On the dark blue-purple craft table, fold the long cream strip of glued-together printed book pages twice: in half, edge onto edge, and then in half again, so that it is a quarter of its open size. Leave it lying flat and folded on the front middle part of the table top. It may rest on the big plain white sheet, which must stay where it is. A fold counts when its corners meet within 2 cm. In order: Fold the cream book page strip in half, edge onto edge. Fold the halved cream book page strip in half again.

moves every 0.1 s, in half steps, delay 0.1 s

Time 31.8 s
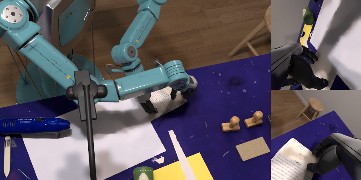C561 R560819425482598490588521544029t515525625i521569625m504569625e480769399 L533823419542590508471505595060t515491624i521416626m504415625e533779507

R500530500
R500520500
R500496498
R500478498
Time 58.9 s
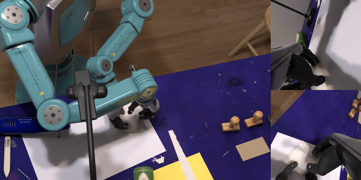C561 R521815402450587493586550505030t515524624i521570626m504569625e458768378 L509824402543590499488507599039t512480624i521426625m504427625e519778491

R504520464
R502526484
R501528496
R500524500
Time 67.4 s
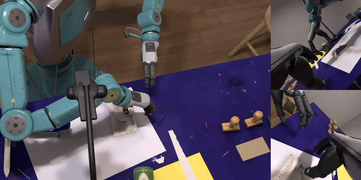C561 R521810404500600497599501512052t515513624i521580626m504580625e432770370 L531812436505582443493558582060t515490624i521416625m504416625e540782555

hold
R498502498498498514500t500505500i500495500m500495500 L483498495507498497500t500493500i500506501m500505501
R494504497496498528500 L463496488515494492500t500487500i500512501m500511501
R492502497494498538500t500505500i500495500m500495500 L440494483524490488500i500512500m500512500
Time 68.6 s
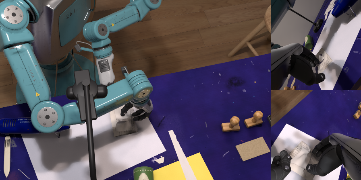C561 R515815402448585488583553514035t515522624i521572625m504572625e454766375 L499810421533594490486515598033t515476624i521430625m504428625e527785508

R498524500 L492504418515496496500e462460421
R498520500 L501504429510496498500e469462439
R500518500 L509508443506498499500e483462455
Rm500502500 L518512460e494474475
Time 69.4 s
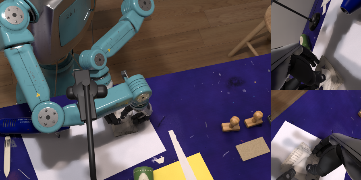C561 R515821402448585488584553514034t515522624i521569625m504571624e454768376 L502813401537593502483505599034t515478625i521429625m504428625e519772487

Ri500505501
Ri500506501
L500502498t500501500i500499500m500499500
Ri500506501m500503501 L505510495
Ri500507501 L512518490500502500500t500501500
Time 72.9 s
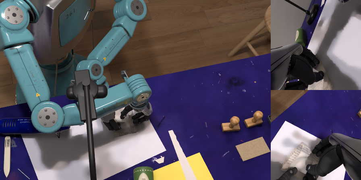C561 R515820402449585488584553514036t515521624i521572626m504573625e454768376 L502823400536593506473505596024t516470623i521430625m504432624e512776486

Lm500502501
hold
Li500501500m500502500
Lt500502501
Rm500500501 L500500500t500499500i500502500m500502500
L500490500t501486497i500510498m500505499
L502478498t503473490i499518494m500510496
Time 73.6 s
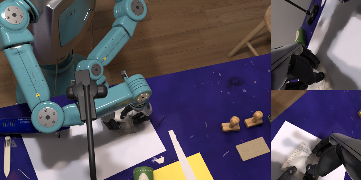C561 R515821402449585488584553514036t515521624i521572625m504573625e454768376 L502823400536593506473505596024t515472624i521431625m504435625e512776486

L509472497498506500500t503471488i499519493m500511496e518484499
L515474496496510499500t502482492i500512496m500508497
Ri500510502m500501500 L513486496496508499500t498517507i501492504m500492504
L505496497i500494503m500490504
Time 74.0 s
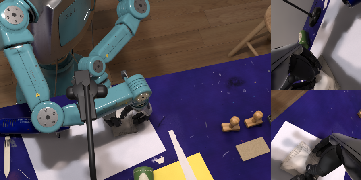C561 R515821402449585488584553514036t515521624i521573625m504572626e454768376 L503818399536593503477506597000t516451618i521443622m504446621e516774486

Lm500490503
L500500500i500498501m500497501
hold
Lm500501500
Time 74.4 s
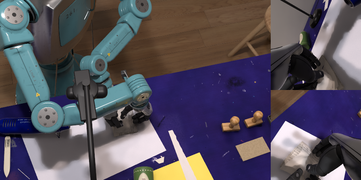C561 R515820402449585488584553514036t515522624i521572626m504573626e454768376 L504817399536593502478507597017t515469625i521437625m504436625e517774486

Ri501510500
R500500500500500500500
hold
Rm500500499
Rm500499500
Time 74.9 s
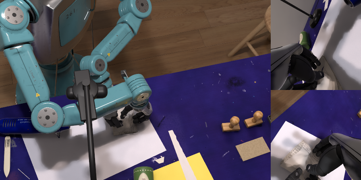C561 R515820402449585488584552514037t515522624i521575625m504573625e454768376 L504817399536593502478507597018t515469625i521437626m504437625e517774486

Ri501507501
Ri501506501
L502506500t500504500i500496500m500496500
R502504500i500505501 L504518499t500510500i500491500m500491500
L506526499t500515500i500486500m500486500
Ri500505500 L504528501t500517500i500483500m500483500
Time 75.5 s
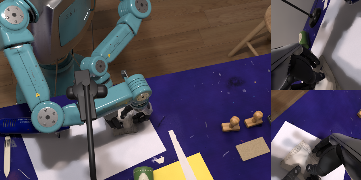C561 R515820402449585488584552514036t515522624i521574626m504572626e454768376 L504820399536593502478507597030t515476625i521430626m504430625e516774487

Ri500505500 L502524502t500518500i500483500m500482500
L498512500502498500500i500488500
L496504499502496500500t501510500
Ri500504500 L496504501t502508499
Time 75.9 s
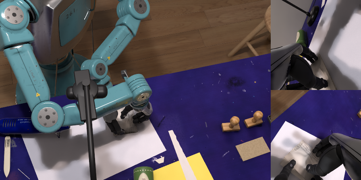C561 R515820402449585488584553514036t515522624i521574625m504572626e454768376 L504823399536593503477506597066t513492625i521412626m504411625e515776487

L493504503500496500500t503507499
Lt504506499
Ri500504501 L492502501500496500500t505506499
L492502501
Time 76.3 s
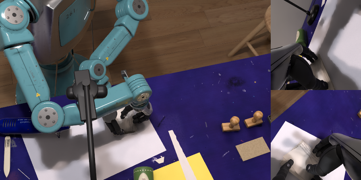C561 R515820402449585488584553514036t515522624i521573625m504572626e454768376 L504823399537593504475506597070t512495624i521410626m504410625e514776486

L492502501502496502500t505504500
Ri500503501 L494502501502496502500t504503500
L494502501500496500500t504501500
Lt503500500
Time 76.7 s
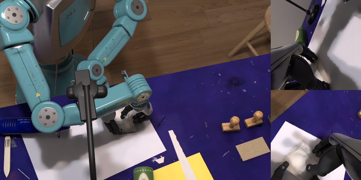C561 R515820402449585488584552514036t515522624i521573626m504572626e454768376 L502823400536593506473505596075t515500624i521410626m504410625e512776485

Ri501503500 Lt503499501
Lt503498501
hold
R500498500 L498496500t503501500i500496500m500497500
R502490500 L496482499
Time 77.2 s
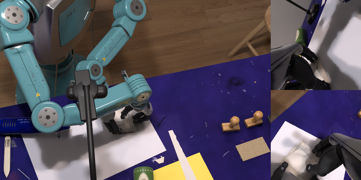C561 R515820402449585488584552514036t515522624i521573625m504572626e454768376 L502823400536593506472505596074t516499624i521410626m504410625e512776485

R506480501 L492464501t500501500m500497500
R510474502i500499500 L489452504500502500500t498500500
R510472502i499497500 L487450518500510500500t497500500
R510470502 L487452545498520500500e548496528
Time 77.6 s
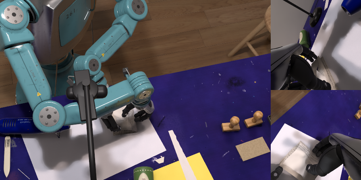C561 R517816402449585488584553514037t515522624i522575626m504572626e455767376 L500815400536593505473505596078t517500624i521406626m504407625e513774485

R510470502 L491464573494522501500e565508553
R510472502 L500480593488514502500e568524573
R508478499 L511496599483508505500e565532591
L522502596481506507500e563530605
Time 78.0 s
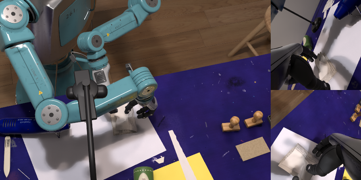C561 R519810402449585488584552514036t515522624i521573626m504572626e458764376 L498809416535593494486512598079t515500624i521406626m504407625e525776495

R500498500 L540506583474506510500e560524625
L563508562463506517500e556518648
L582512545454506523500e543510665
L592512534452506523500
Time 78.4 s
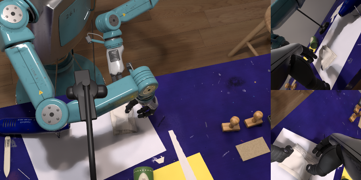C561 R519809402449585488584552514036t515522624i521572626m504572626e458764376 L508810431525592470488533594079t515500624i521406626m504407625e538781521

L583512527458506520500
L564510520469504515500
L541508512480502509500
L517504507489502504500
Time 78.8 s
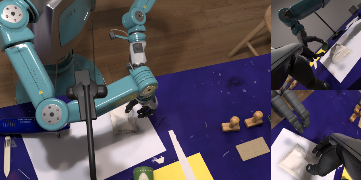C561 R519809402449585488584553514036t515522624i521572626m504572626e458764376 L523811435512583446485555582079t515500624i521406626m504407625e540782548

hold
hold
R498504488
R496508473
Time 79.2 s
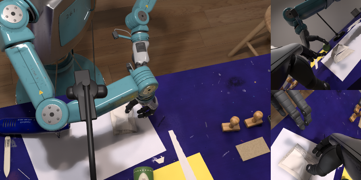C561 R519809402449585488584553514036t515522624i521572626m504572626e458764376 L524811435510582443485558580079t515500624i521406626m504407625e539783551

R492514460
R490520460
R490524474
R491524491
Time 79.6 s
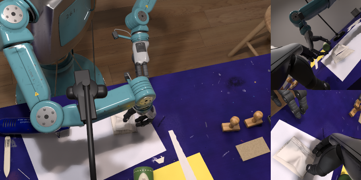C561 R517813395449585488584553514036t515522624i521572626m504572626e454764374 L524811435510582443485558580079t515500624i521406626m504407625e539783551

R492522499 L502500500
R492520499
R492520499
R492520499
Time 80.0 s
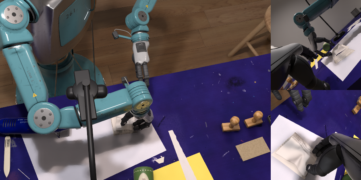C561 R515817394449585488584553514036t515522624i521572626m504572626e452766374 L525811435510582443485558580079t515500624i521406626m504407625e539783551

R494518499
R498512500
R500498500
R500484502
